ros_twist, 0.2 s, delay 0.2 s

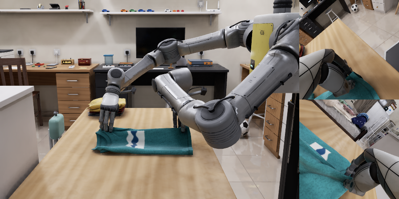R 716 8 820, 13 13 -98, 4 99 14, 1, tips 18 45 132, 24 61 134, 6 63 134, -11 59 131. L 416 19 821, 0 16 -99, 4 99 16, 2, tips 18 -44 132, 24 -61 134, 7 -62 135, -11 -59 131. Base. Camera 528 1154 1222, 2 -97 -24, -100 -2 0

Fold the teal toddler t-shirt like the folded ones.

right_twist: {linear: {x: 0.001, y: 0.046, z: 0.049}, angular: {x: 0.25, y: -0.09, z: -0.02}}
right_gripper: {position: 0.000}
right_thumb: {thumb_x: 0.000, thumb_y: 0.000, thumb_z: 0.000}
right_index: {index_x: 0.000, index_y: 0.000, index_z: 0.000}
right_middle: {middle_x: 0.000, middle_y: 0.000, middle_z: 0.000}
right_ring: {ring_x: 0.000, ring_y: 0.000, ring_z: 0.000}
left_twist: {linear: {x: 0.003, y: 0.048, z: 0.045}, angular: {x: 0.24, y: -0.02, z: 0.00}}
left_gripper: {position: 0.000}
left_thumb: {thumb_x: 0.000, thumb_y: 0.000, thumb_z: 0.000}
left_index: {index_x: -0.002, index_y: 0.007, index_z: -0.002}
left_middle: {middle_x: 0.000, middle_y: 0.000, middle_z: 0.000}
left_ring: {ring_x: 0.000, ring_y: 0.000, ring_z: 0.000}
cmd_vel: {linear: {x: 0.000, y: 0.000}, angular: {z: 0.00}}
